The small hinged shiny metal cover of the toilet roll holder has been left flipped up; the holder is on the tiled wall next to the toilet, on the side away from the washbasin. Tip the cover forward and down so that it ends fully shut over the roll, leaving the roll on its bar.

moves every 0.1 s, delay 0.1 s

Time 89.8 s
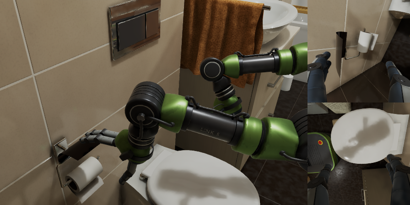C533 R563646433500600500418500557126t500425646i512574647m488574647e632568435 L473623377433567532561574471126t500575645i512426647m488426647e585583349

L516529490
L516533490
L513534491
L509536495499500499500
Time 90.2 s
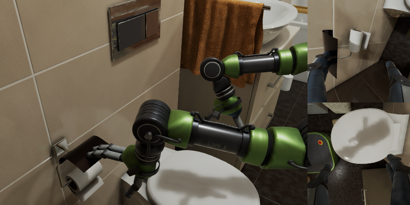C533 R563646433500600500418500557126t500425646i512574647m488574647e632568435 L477634375433568531561573471126t500575645i512426646m488426646e590586348

L504537498
L499536502
L495534505
L493528506499500499500
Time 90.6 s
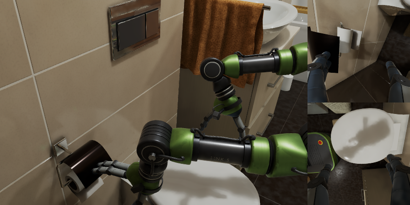C533 R563646433500600500418500557126t500425646i512574647m488574647e632567435 L479646373434569531562573470126t500575645i512426646m488426646e590586347

L492522507
L493516506
L494512506
L496507504
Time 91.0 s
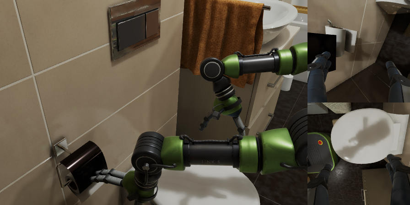C533 R563646433500600500418500557126t500425646i512574647m488574647e632568435 L476657375435569530562572470126t500575645i512426646m488426646e584581349

L497504503499500499500
L498502502
L498501502
hold
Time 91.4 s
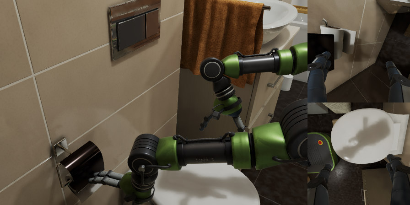C533 R563646433500600500418500557126t500425646i512574647m488574647e632568435 L474660377435570530563571469126t500575645i512426647m488426646e580578350

L500500502500500499500
L500500502
L500500502499500499500
L500500501
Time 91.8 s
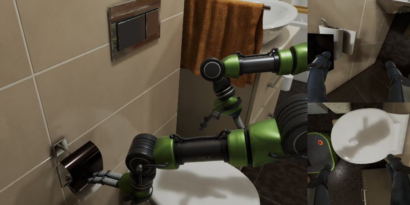C533 R563646433500600500418500557126t500425646i512574647m488574647e632568435 L474660377436571530564571469126t500575645i512426647m488426646e577576351

L499500502
L499500502499500499500
L501498500500500500500
hold
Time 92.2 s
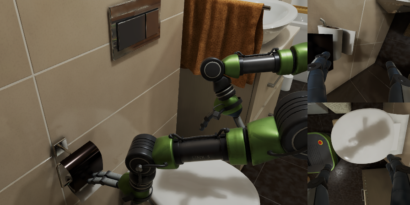C533 R563646432500600500418500557126t500425646i512574647m488574647e632567435 L474661377436571530563571469126t500575645i512425646m488426646e576575351

hold
hold
L502498500
L505497498
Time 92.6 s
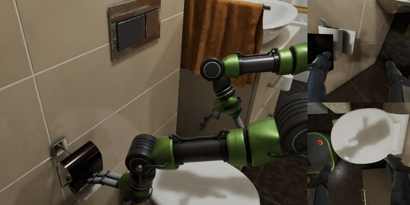C533 R563646433500600500418500558126t500425646i512574647m488574647e632567436 L473661377436570530563571469126t500575645i512427647m488426646e577576351

L514493491
L524485483
L533472477
L535459476
